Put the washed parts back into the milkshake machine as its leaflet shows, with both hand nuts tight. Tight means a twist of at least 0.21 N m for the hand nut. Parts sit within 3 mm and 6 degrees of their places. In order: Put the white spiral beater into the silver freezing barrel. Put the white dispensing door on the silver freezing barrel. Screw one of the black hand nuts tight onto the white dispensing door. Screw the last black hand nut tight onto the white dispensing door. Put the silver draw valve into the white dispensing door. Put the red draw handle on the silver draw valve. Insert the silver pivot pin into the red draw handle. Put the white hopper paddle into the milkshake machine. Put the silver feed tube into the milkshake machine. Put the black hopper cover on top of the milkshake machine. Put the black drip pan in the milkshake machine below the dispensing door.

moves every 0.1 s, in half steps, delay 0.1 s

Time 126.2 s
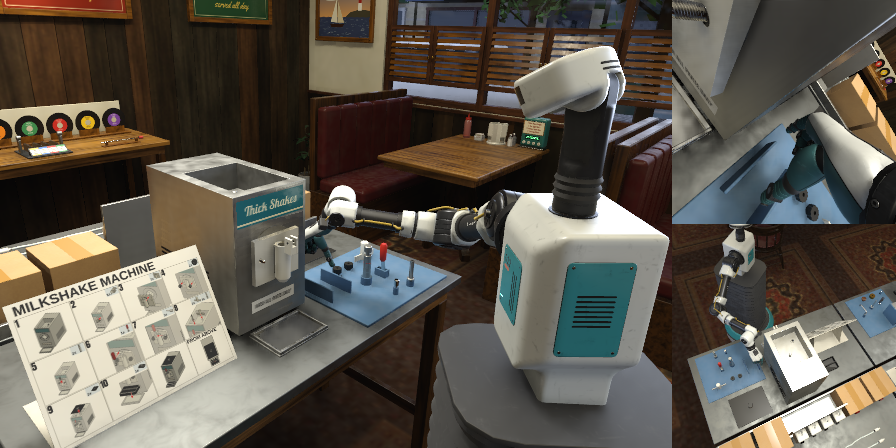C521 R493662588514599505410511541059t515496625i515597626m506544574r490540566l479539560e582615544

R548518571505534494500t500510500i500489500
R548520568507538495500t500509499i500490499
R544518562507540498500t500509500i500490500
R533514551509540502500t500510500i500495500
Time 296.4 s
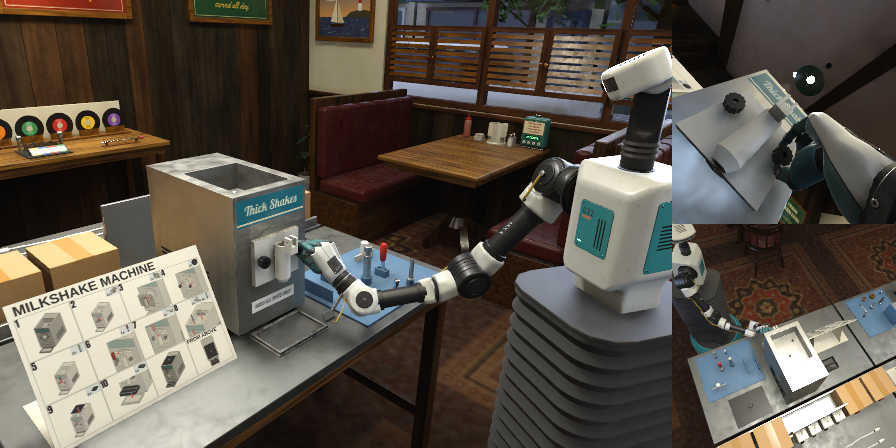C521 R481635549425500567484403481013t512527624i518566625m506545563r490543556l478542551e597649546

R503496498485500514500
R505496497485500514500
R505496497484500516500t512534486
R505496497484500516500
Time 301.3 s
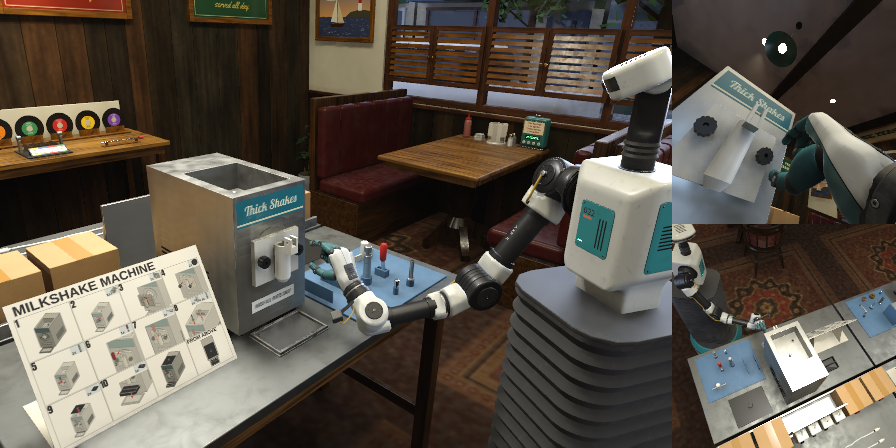C521 R493636544430510571497401511028t515517624i515576625m506544574r490541566l479539560e603653535

R526504547491518466500
R530502550490518464500
R534502550490516464500
R534500550490516464500
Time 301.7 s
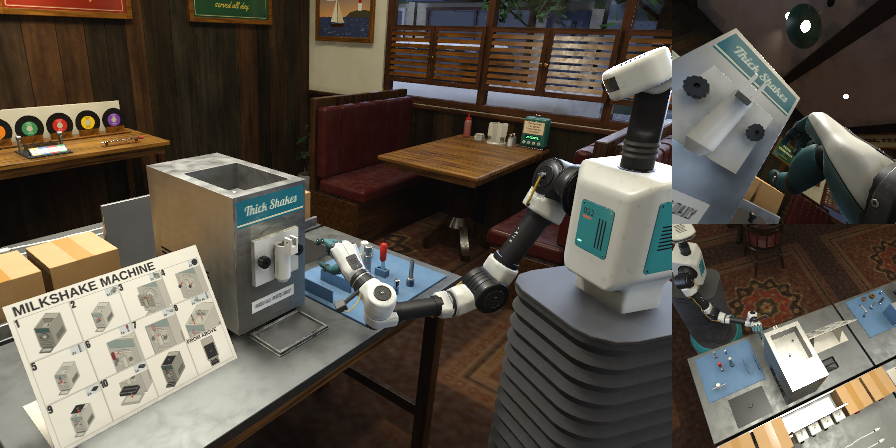C521 R498639554443530577476405519028t515517624i515576625m506544574r490540566l479539560e608655538

R532500551490516464500
R528500551490514464500
R529502553489514462500
R532504553489512462500
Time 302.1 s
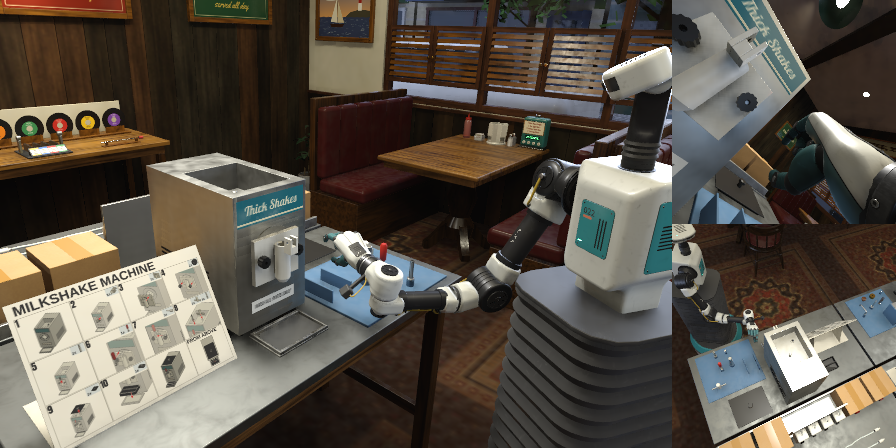C521 R504640564460547579455415528028t515517624i515576625m506544574r490540566l479539560e610656541

R533506552489510462500
R533508548489508462500
R529508545489508462500
R527510542489506462500
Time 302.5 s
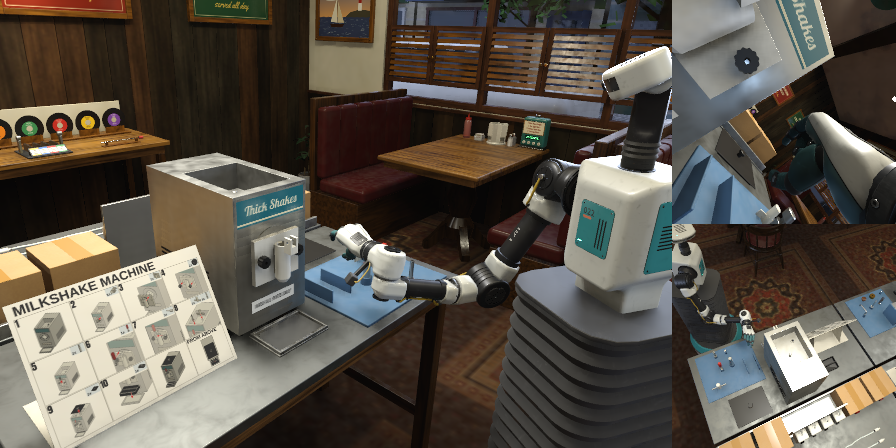C521 R511643574479561577437431537028t515517624i515576625m506544574r490540566l479539560e610655547

R527510538488504460500
R528508535488502460500
R529506534488502460500
R529506537491500461500
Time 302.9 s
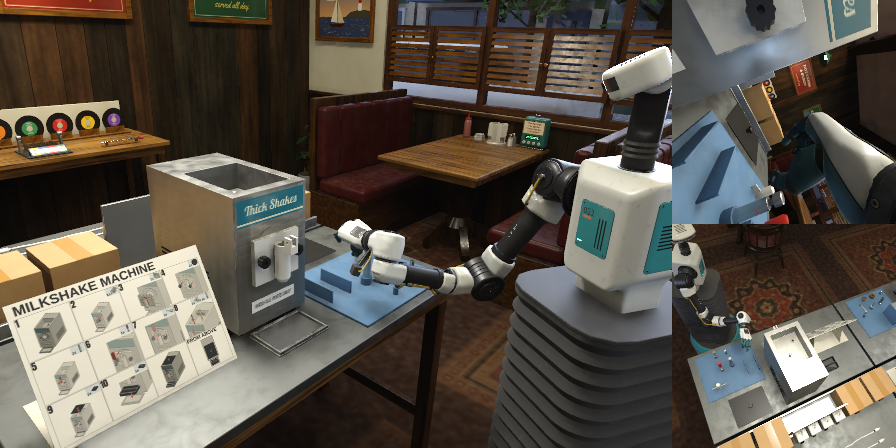C521 R516646582498569572423453543028t515517624i515576625m506544574r490540566l479539560e608653554

R530506536491500461500
R533506536488500460500
R535504535489500462500
R535498532490500464500
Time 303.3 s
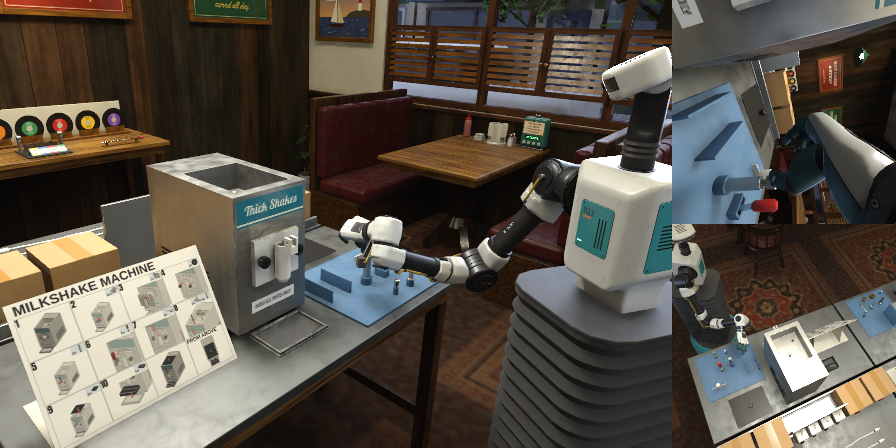C521 R523648589517572567413479545028t515517624i515576625m506544574r490540566l479539560e606650562

R531494528492500470500
R525492522493500476500
R516494516495500484500
hold
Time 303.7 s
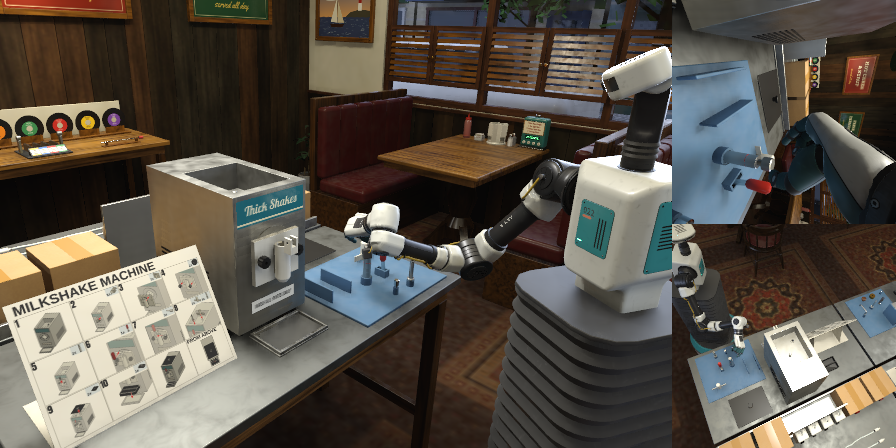C521 R528648595531571564411498545028t515517624i515576625m506544574r490540566l479539560e605646569

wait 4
R502496499
hold
R502498499
hold
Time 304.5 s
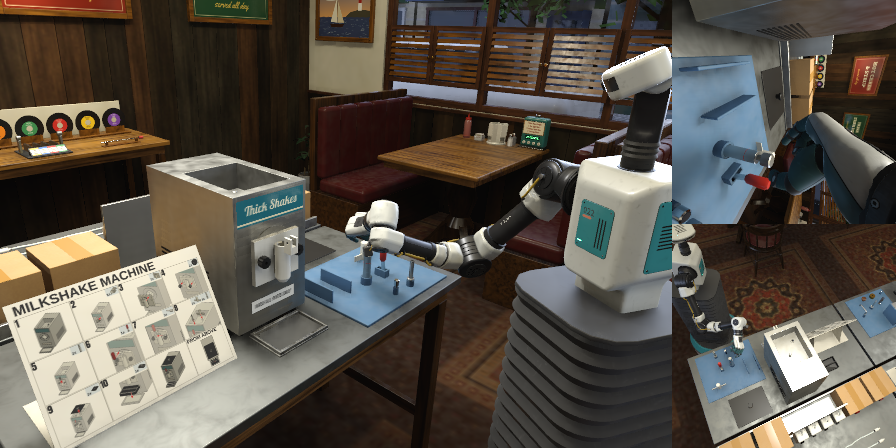C521 R529648595532571563411500546028t515517624i515576625m506544574r490540566l479539560e605646569

hold
R502496499
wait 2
R504508511t500499500i500501500
R510522524
R516528530499500498500
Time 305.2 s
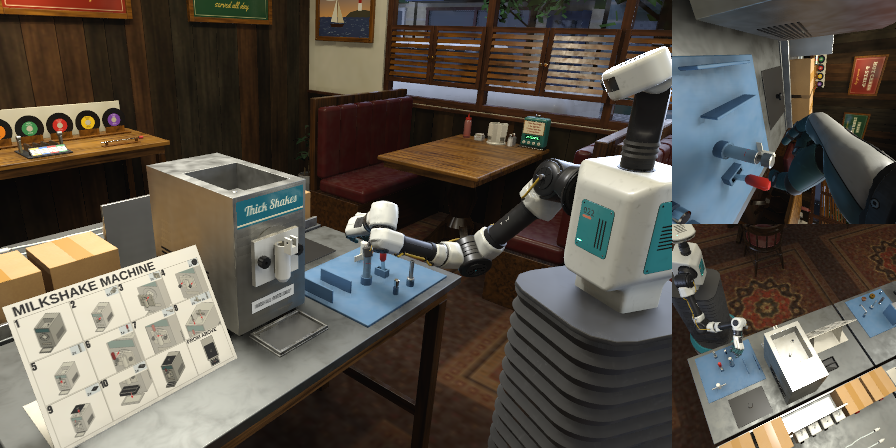C521 R529650598532570563411500546029t515517624i515577625m506544574r490540566l479539560e607646572

R516524528
R514520524
R512520521
R507512512
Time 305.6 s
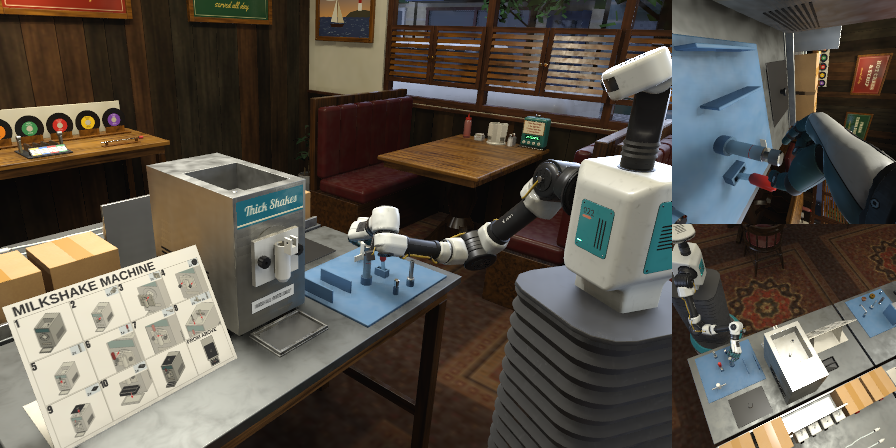C521 R532655603533571563411501546029t515516624i515577625m506544574r490540566l479539560e611644579

R505504504
hold
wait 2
Rt500505500i500495500
hold
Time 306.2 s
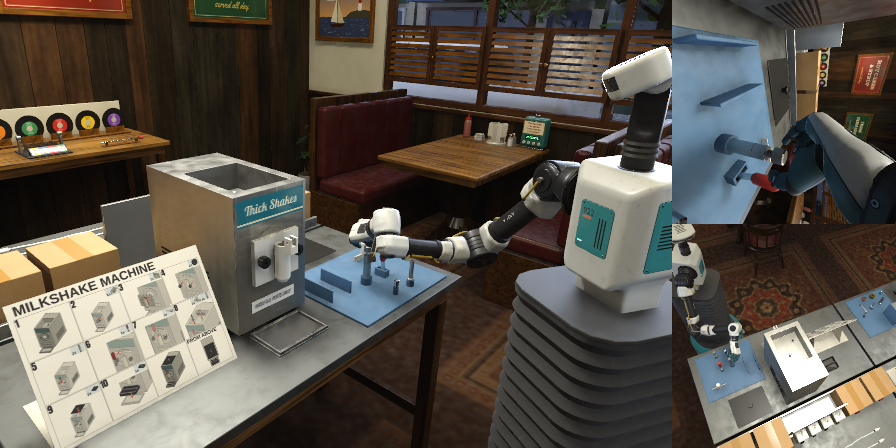C521 R532656604533571563411501546029t515516624i515577625m506544574r490540566l479539560e612644580

Ri500495500
Rt500504500i500495500
Ri500495500
Rt500503500i500494500
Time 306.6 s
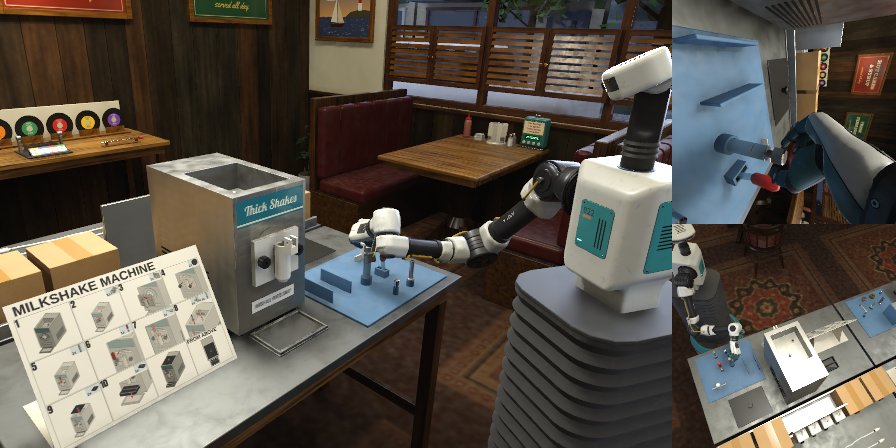C521 R532656604533571563411501546020t515522624i515570626m506544574r490540566l479539560e612644580

Rt500504500i500494500
Ri500494500
Rt500504500i501494500
Rt500504500i501494500
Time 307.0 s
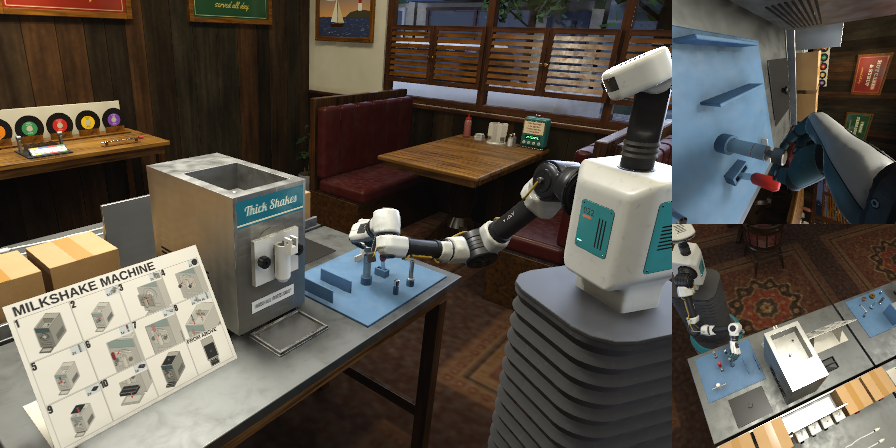C521 R532656604533571563411501546013t515526624i515564626m506544574r490540566l479539560e612644580

Rt500504499i501494498
Rt501515496i502484494m500500498r500500498l500501498
Rt502525491i504475489m500500497r500500497l501500497
Rt503529490i505474489m500500497r500500497l501500497
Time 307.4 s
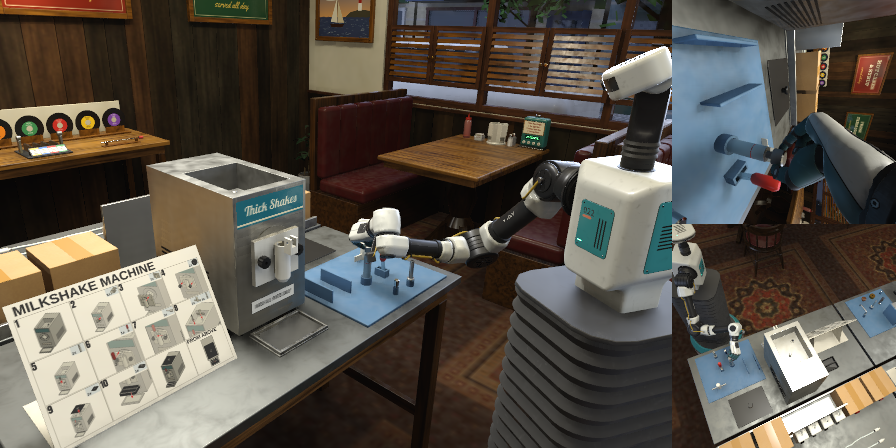C521 R532656604533571563411501546011t515527624i516561625m506544573r490540565l479539558e612644580

Ri504473488m500500497r500500497l501501497
Rm500500497r500500497l501500498
Rt503528490m500500497r500500497l500500498
Rm500500497r500500497l500500498
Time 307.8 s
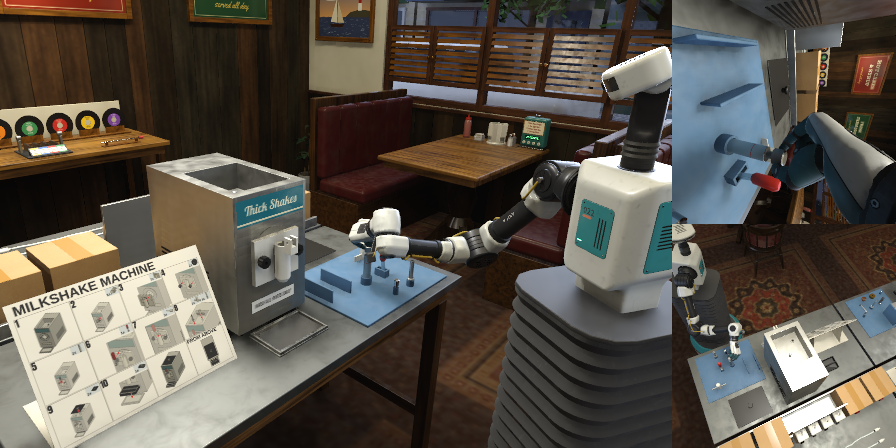C521 R532656604533571563411501546010t515527624i515560625m506544569r490540561l479540555e612644580

hold
R502492499m500500497r500501497l500501498
R502474499
R499452498m500500497l500501498
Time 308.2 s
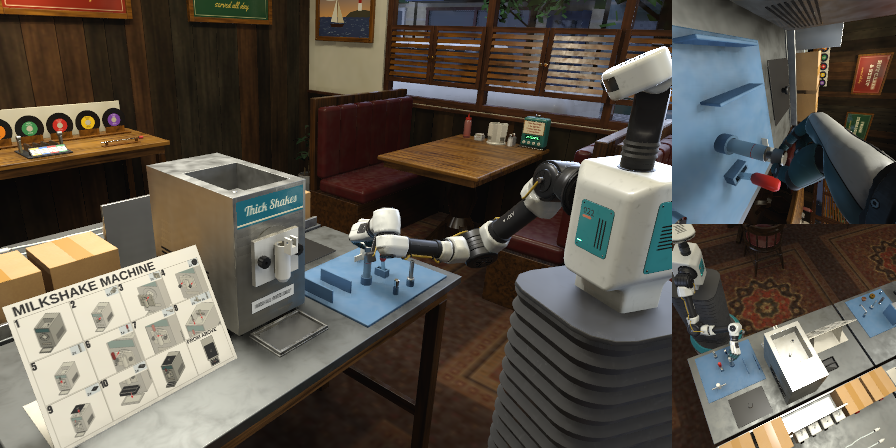C521 R532655604533571563411501546010t515527624i515560625m507544565r490541557l479540552e612643580

R495438491501494502500
R489436481501488502500m500501498r499501499l500501499
R481438460504480502500
R473440442504470502500
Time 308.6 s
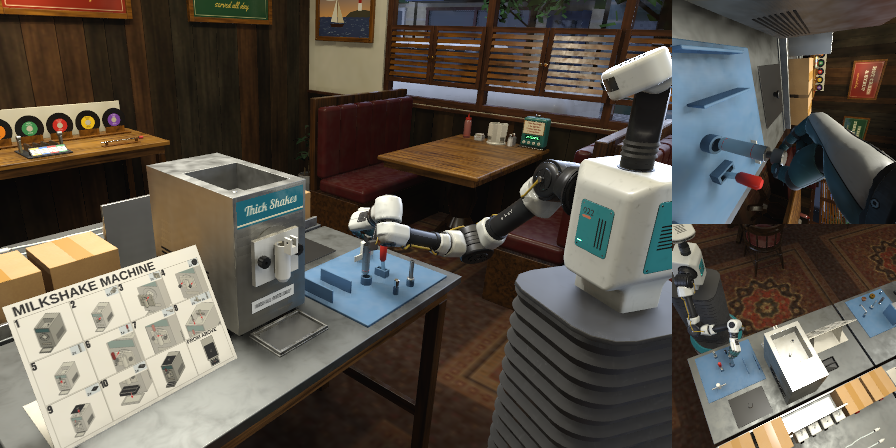C521 R530644601527570566408499539010t515527624i515561625m507545563r490542556l478542551e608641580

R463436426505462501500r500502499
R460428424505460501500
R457422423503460501500
R457416428502460499500
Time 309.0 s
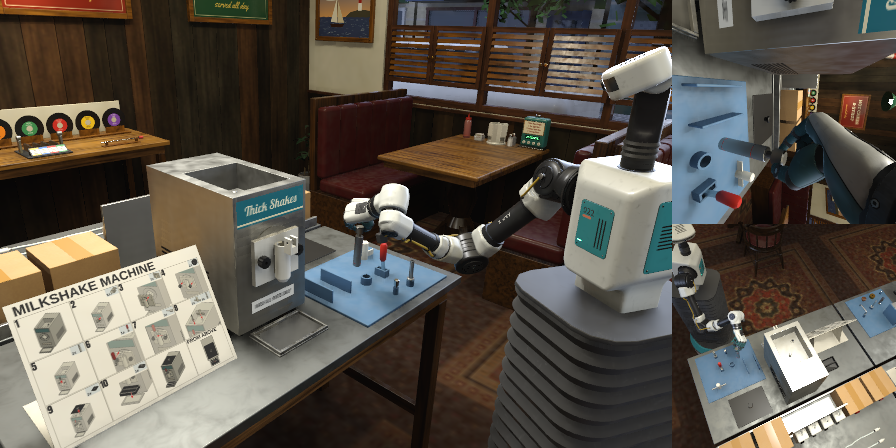C521 R521631587509569572401498514010t515527624i515561625m507545563r490543556l478542551e600644568

R455412431501462497500
R452410435501462497500
R449412437501462497500
R445414439500460496500
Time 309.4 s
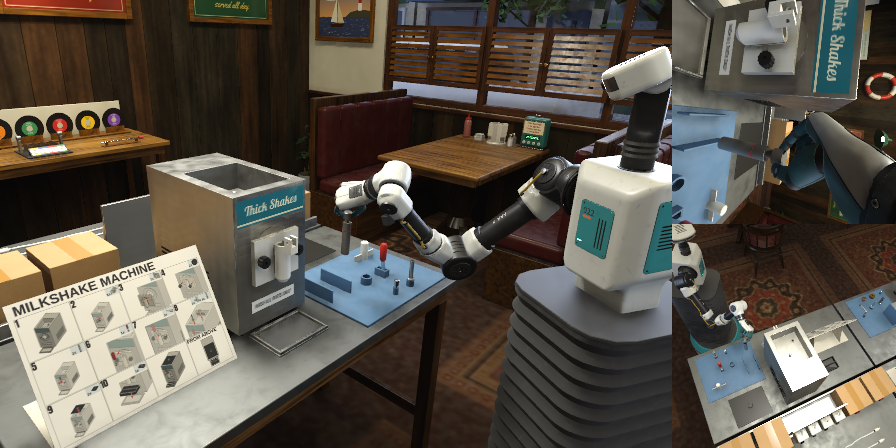C521 R511615574491568573401500488010t515527624i515561625m507545563r490543556l478542551e587640554

R443414439500458496500
R443416439500458496500
R442420437499458498500
R442422437499460498500
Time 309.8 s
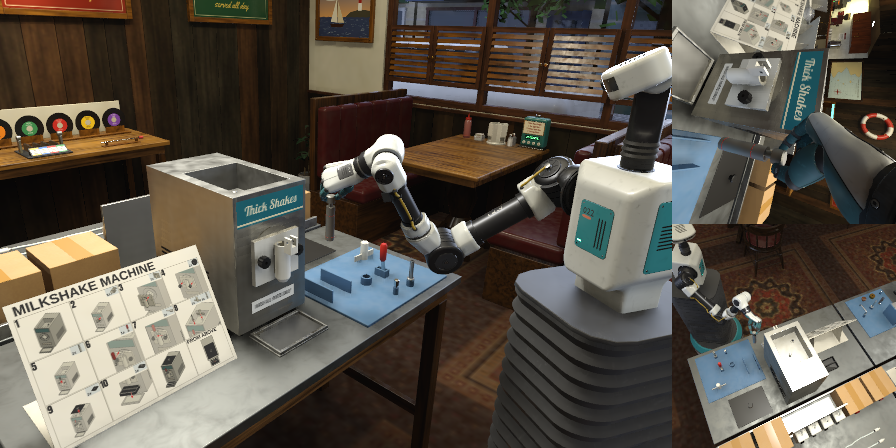C521 R499599562474569568408503461010t515527624i515560625m507545563r490543556l478542551e575628543

R440428433499458498500
R437434428498458501500
R429442428497460502500
R426452430497464502500
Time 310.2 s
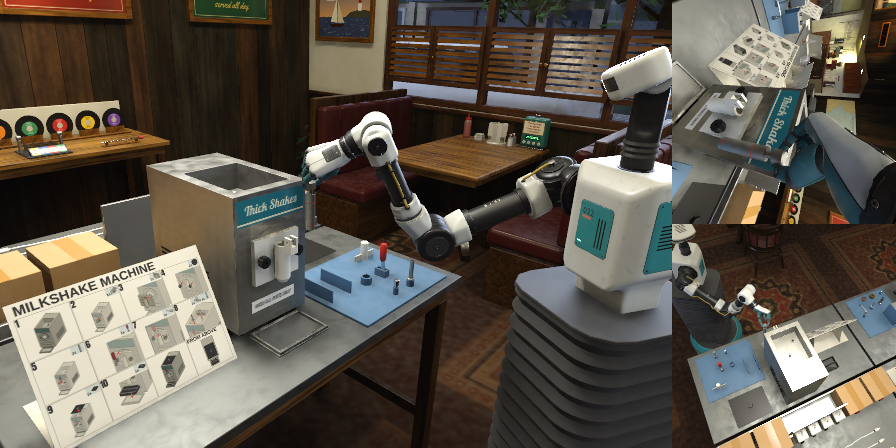C521 R485587548457570557422504438010t515527624i515560625m507545563r490543556l478542551e566615534

R430478441495470503500
R442506453495478503500t504529489i505474489
R468528473497488502500
R490534487
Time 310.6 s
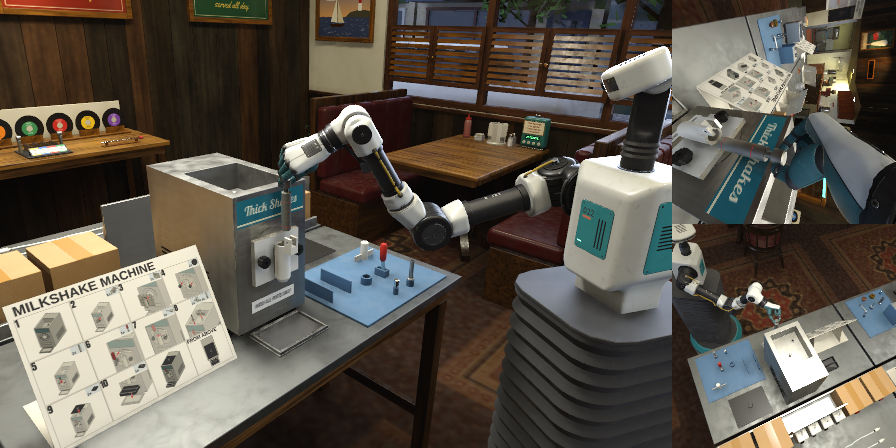C521 R473587538449571548433501426010t516528624i515561625m507545563r490543556l478542551e564608531

R502526496499498503500
hold
hold
hold
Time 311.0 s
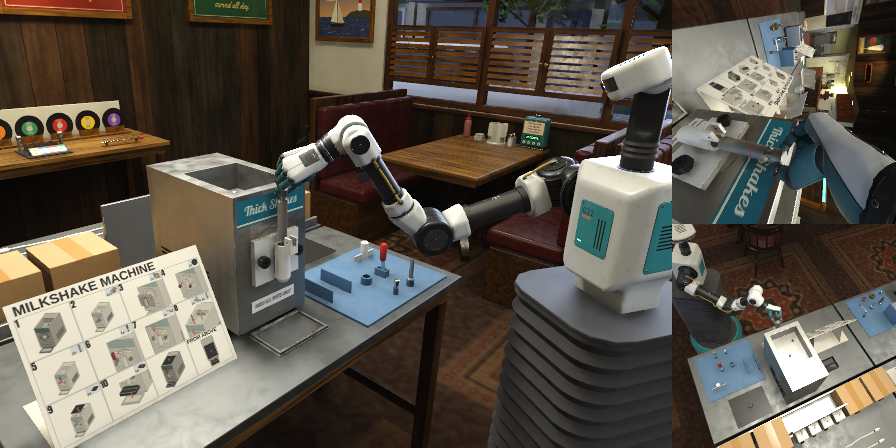C521 R473590538447570547433500426010t516528624i515561626m507545563r490543556l478542551e565612532

hold
R503498498
R502500496
R502502496
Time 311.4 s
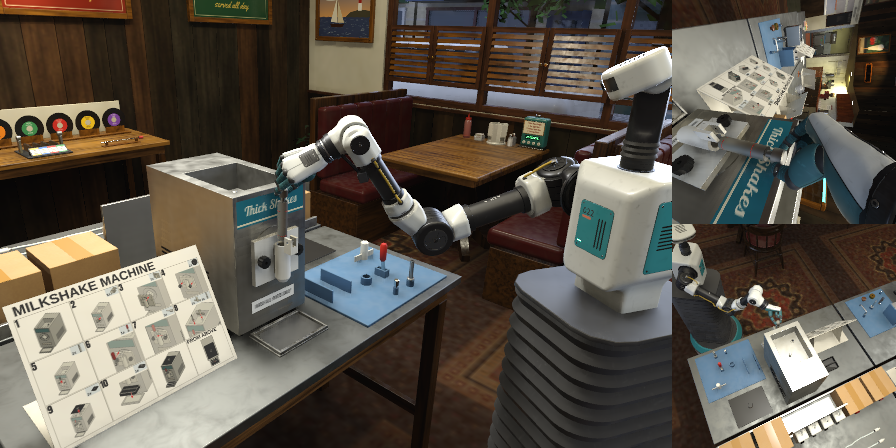C521 R473591538447570548433500426010t516528624i515561626m507545563r490543556l478542551e565612532

R501504497502500499500t502527490i505473488
R501506497
R501506497
R502506496
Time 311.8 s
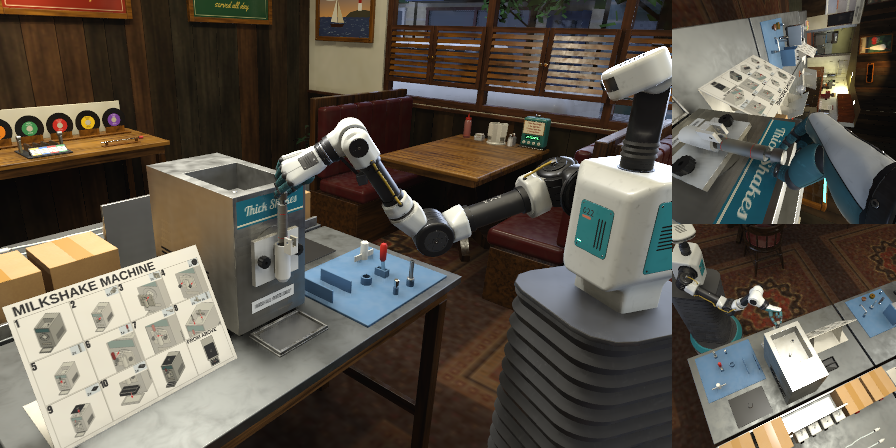C521 R472593538448570548433501426010t516528624i516561626m507545563r490543556l478542551e566613531

R503504498
R503504498
R503502498500502500500
R503504498
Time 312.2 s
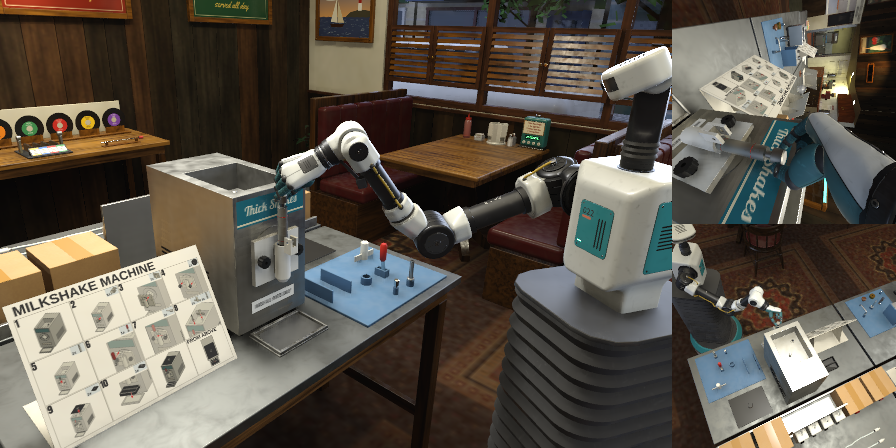C521 R472594538448570548433501426010t516528624i516561626m507545563r490543556l478542551e566614532

R502504496
R502506496
R502506496
hold
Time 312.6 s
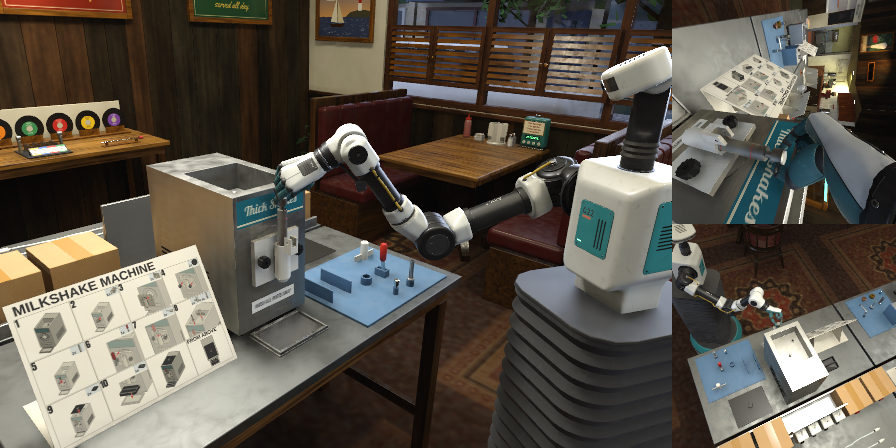C521 R472596537448571548433501426010t516528624i516561626m507545563r490543556l478542551e567615531

R503498498
R503496498
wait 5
R505494497
hold
Rt504527490
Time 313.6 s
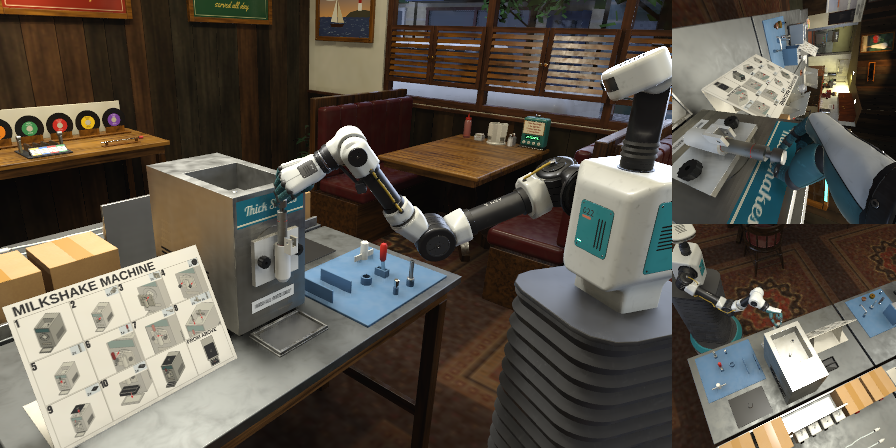C521 R472597537448571548433501426010t516528624i516561626m507545563r490543556l478542551e567615531

hold
hold
R503516501
R503538501
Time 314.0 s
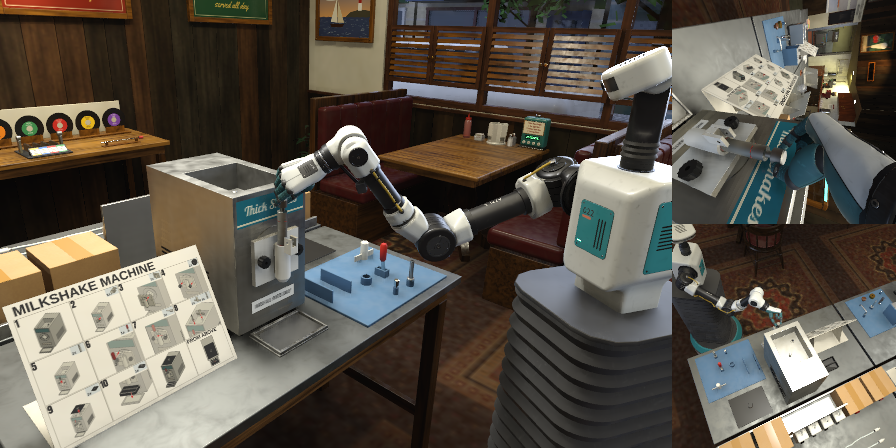C521 R472597537448571548433501426010t516528624i516561626m507545563r490543556l478542551e567616531

R503560501
R502564499
R503564498
R505554497
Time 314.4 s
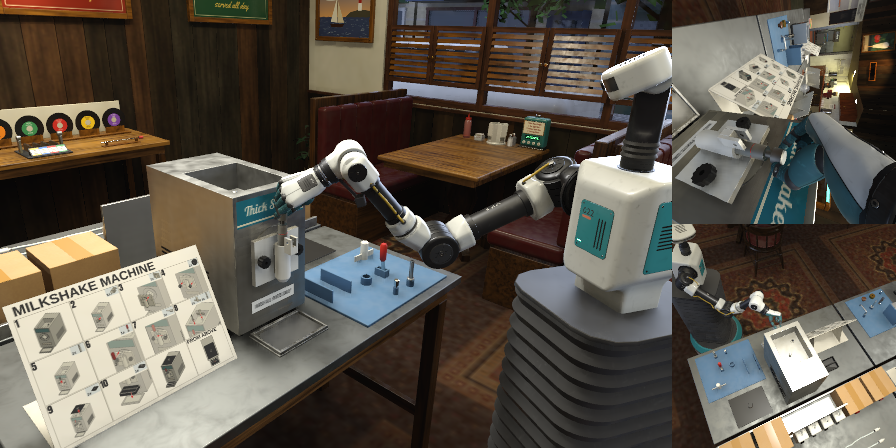C521 R472609537448571549432501426010t517528624i516561626m507545563r490543556l478542551e572624533

R505540497
R503528498
R503514498
hold
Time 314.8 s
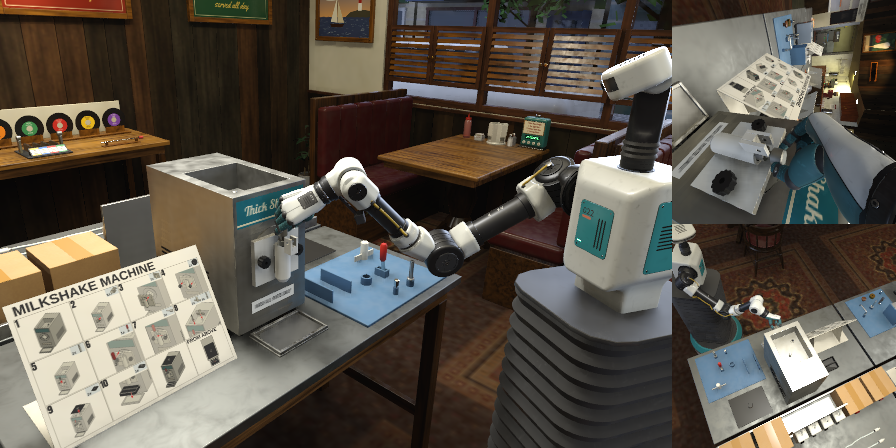C521 R472617537448571549432501426010t517528624i516561626m507545563r490543556l478542551e574628534

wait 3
Rt502514496i502486495
Rt501500500i500499500
Rt500498500i500502500
Rt500496500i500504500
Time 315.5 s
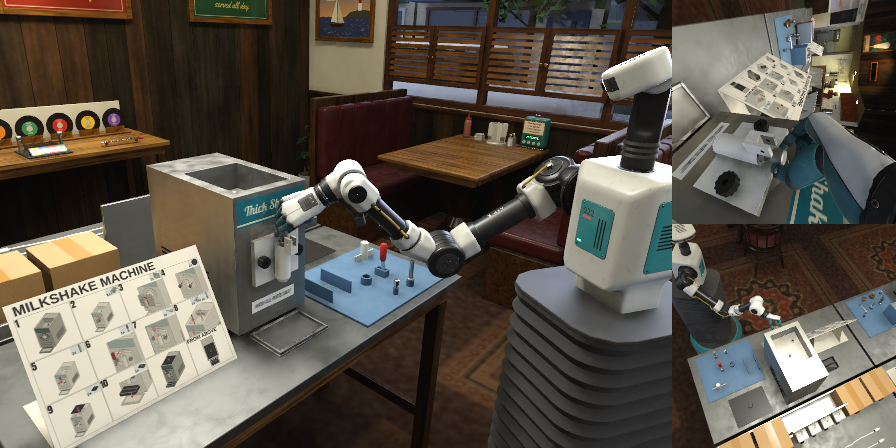C521 R472617537448571548433501426013t516526624i516563626m507545563r490543556l478542551e575628534

Rt500491500i500511500m500500502r500499502l500499501
Rt500491500i500512499m500499506r500496504l501497503
Rt499496500i499508499r500499505l501498505
Ri499502500m500500506r500499503
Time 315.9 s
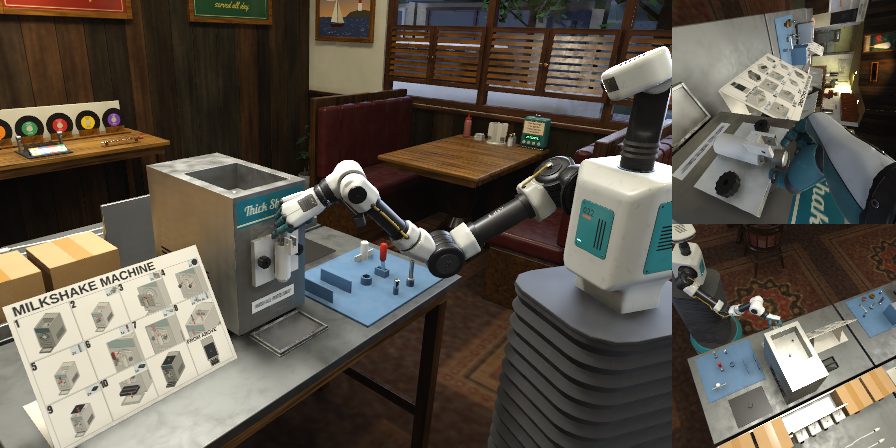C521 R472618537448571548433501426026t516518624i516575625m507544568r490541559l479539554e575628534

R509486492m500500506r500501504l500500502
R519472482m500499505r500501503l500500502
R534464471500498500500r500501503
R547468465503496501500r500500502l500500502
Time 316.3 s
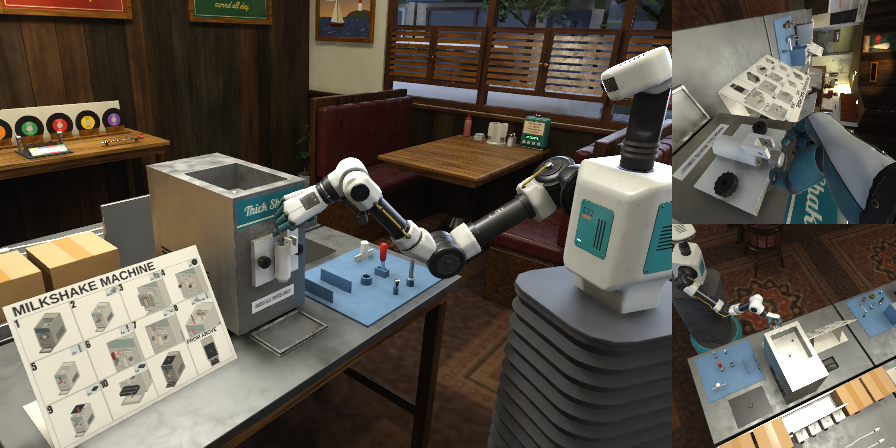C521 R475614535448571548433501426025t515519624i515575626m507543574r490542563l478539557e575628532

R560490464505494501500
R568518466508490502500r500499501l501500502
R571546474509486504500r500499501
R562562487511482507500
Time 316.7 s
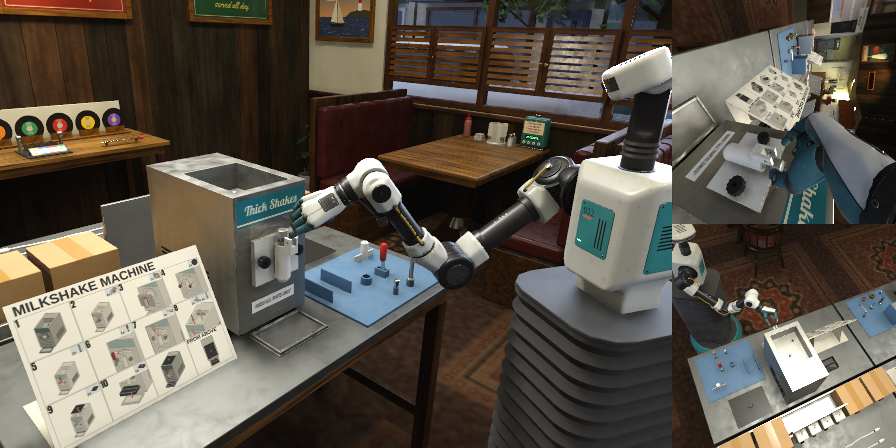C521 R487616528444567548438503422025t515519624i515575626m507543574r490541565l479539559e582637528

R547566498510482508500r500499501
R532562507507484508500
R518544508503488505500
R508522505
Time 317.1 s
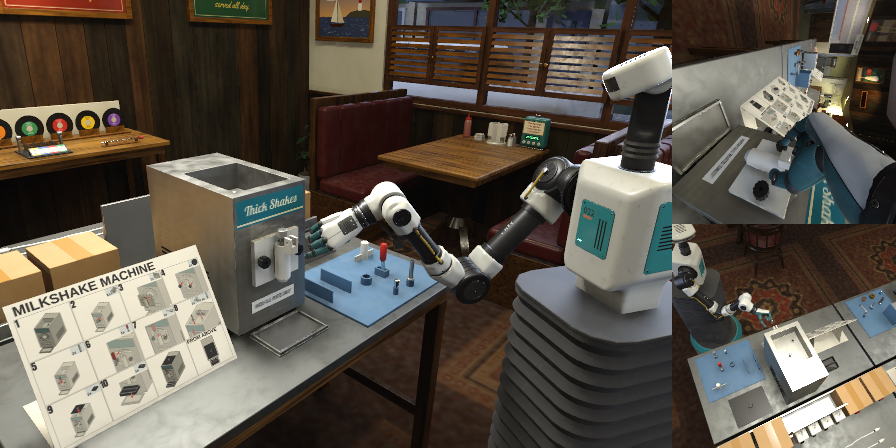C521 R494628529435562545446504416025t515519624i515575626m507543574r490540566l479539559e594647535

R503502501500498500500
hold
hold
B499500499
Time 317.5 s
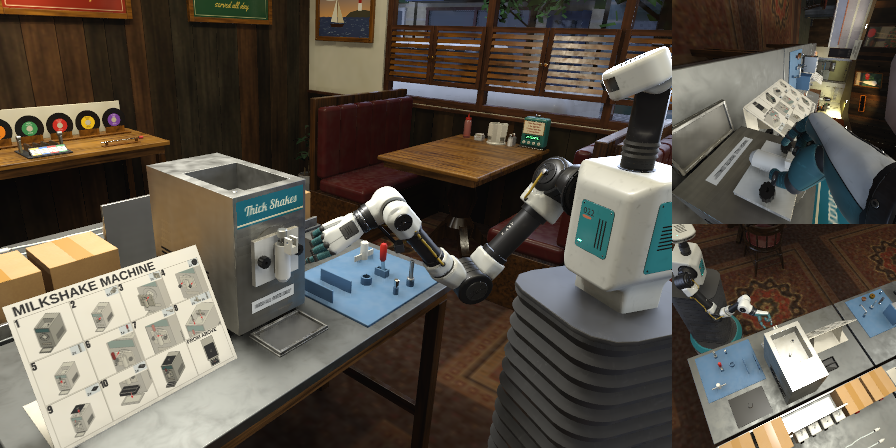C521 R494629529435562544447504415025t515519624i515575626m507543574r490540566l479539559e594648536

B493498491
R503496498 B481494477
B466491460
B455488447
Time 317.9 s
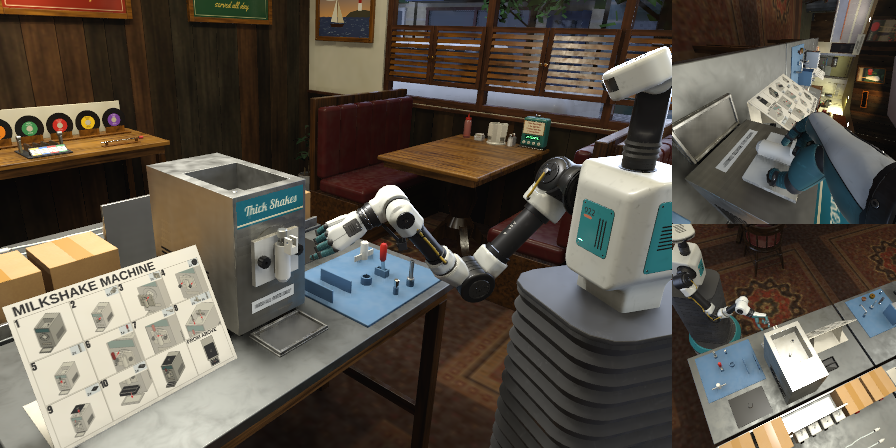C521 R501630542438562548442505419025t515519624i515575626m507543574r490540566l479539559e603648544

B447487438
B444486435
B447487438
B454488445
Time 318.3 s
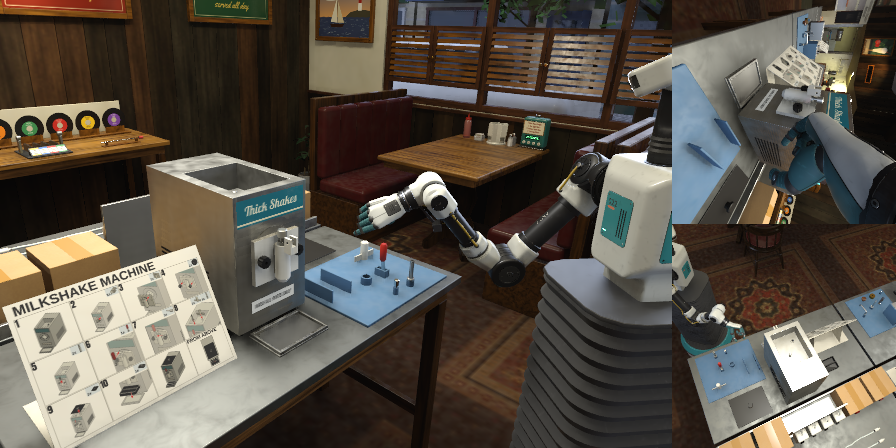C521 R535629583447562558428504430025t515519624i515575626m507543574r490540566l479539559e633648564

B464491457
B478494473
hold
hold
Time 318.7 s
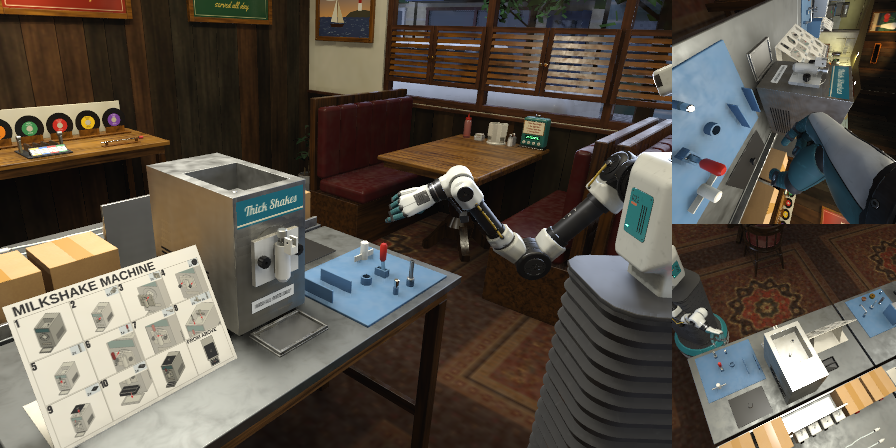C521 R552629599452562562423504437025t515519624i515575626m507543574r490540566l479539559e648648572

hold
hold
hold
hold
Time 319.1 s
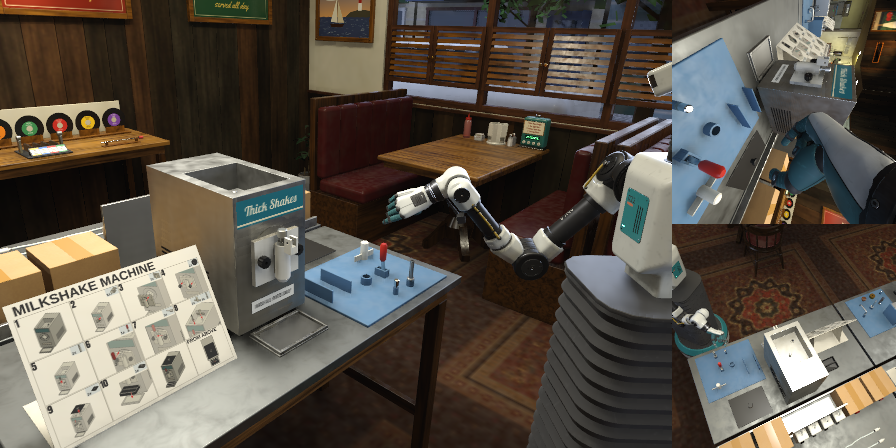C521 R550629598453562562423505437025t515519624i515575626m507543574r490540566l479539559e648648572

hold
hold
hold
hold
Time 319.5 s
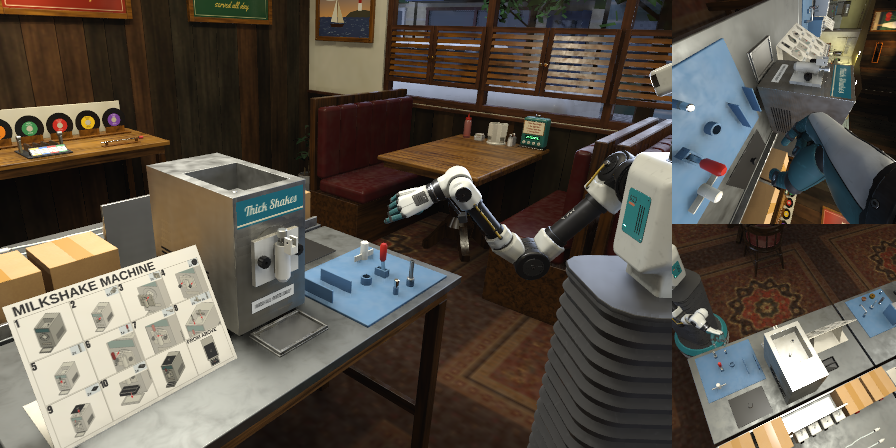C521 R550629598453562562423505437025t515519624i515575626m507543574r490540566l479539559e648648572

hold
R509514505502496501500t500497501i500503500
R514536515503494503500
R516562524505490504500t500498500
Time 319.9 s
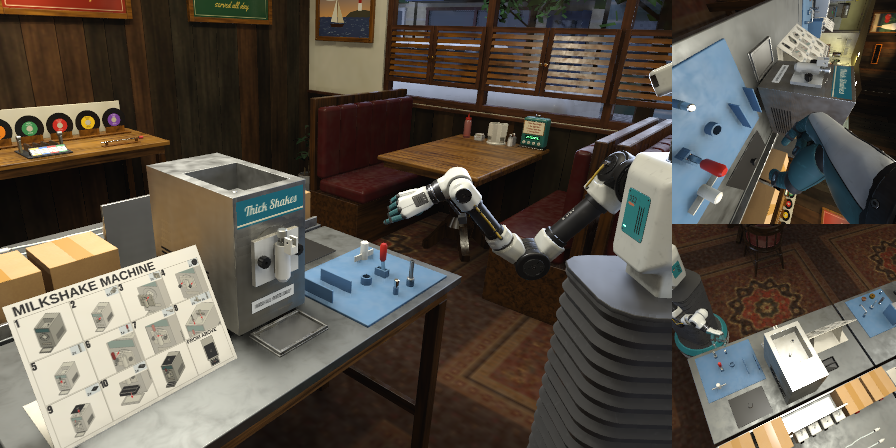C521 R551633599451561562424505435028t515517625i515577626m507543574r490540566l479539559e651649575

R515574529503488505500
R515586534500488506500
R514588536500488506500
R513582535500490506500
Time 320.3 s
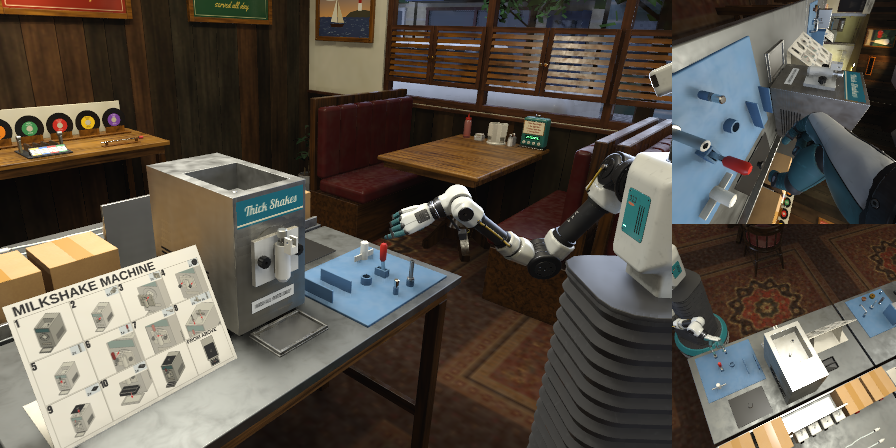C521 R553649606444559559429503430029t515516624i515577626m507543574r490540566l479539559e666653586

R512572529500490506500
R512558523499492504500
R511542518
R508522509499498502500
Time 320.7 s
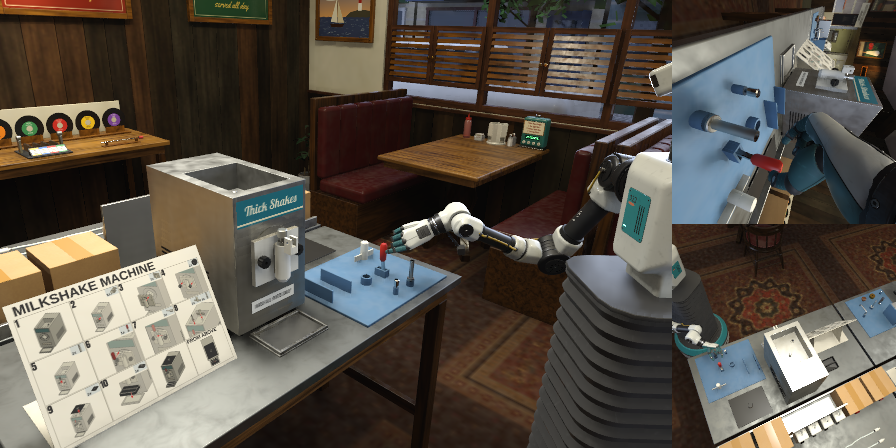C521 R555661611440558555433501426029t515516624i515577626m507543574r490540566l479539559e674653592

hold
hold
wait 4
R500496497
hold
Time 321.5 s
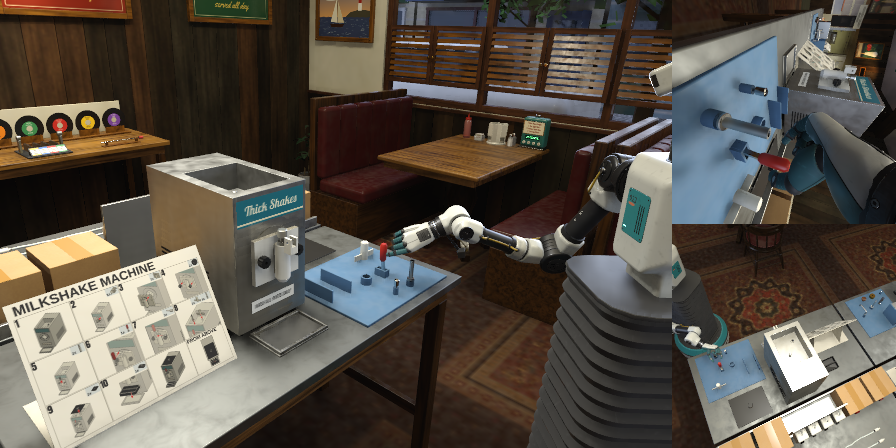C521 R555663612439558555433500426029t515516624i515577626m507543574r490540566l479539559e675653593

hold
hold
R485508505
R470518514502502501500
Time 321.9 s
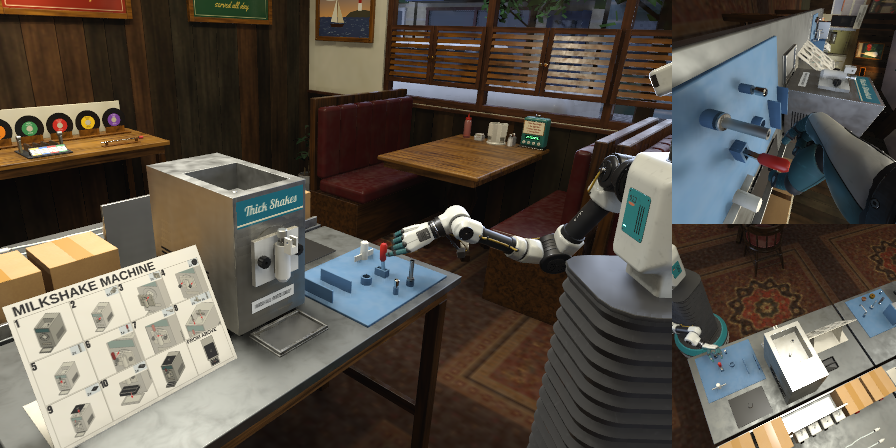C521 R555663612439558555433500426029t515516624i515577626m507543574r490540566l479539559e674653592

R463524521
R469522524
R478520523
R485516521
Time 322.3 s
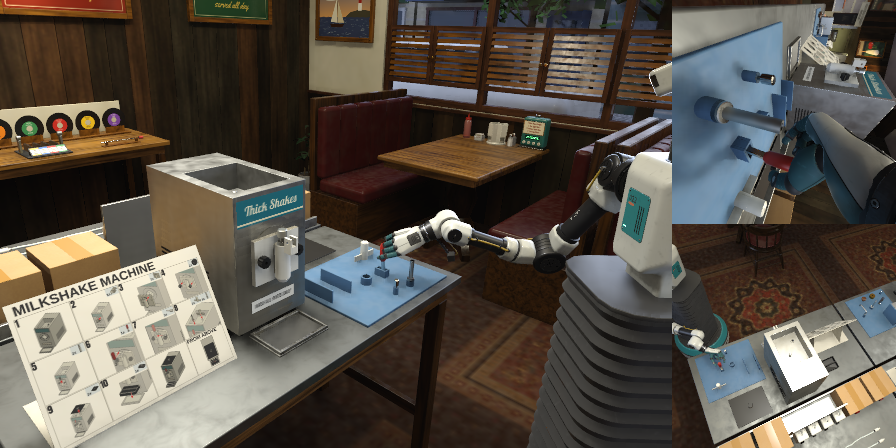C521 R548668617440557556432500426029t515516624i515577626m507543574r490540566l479539559e668651591

R492506512
hold
R501496498
R501496498
hold
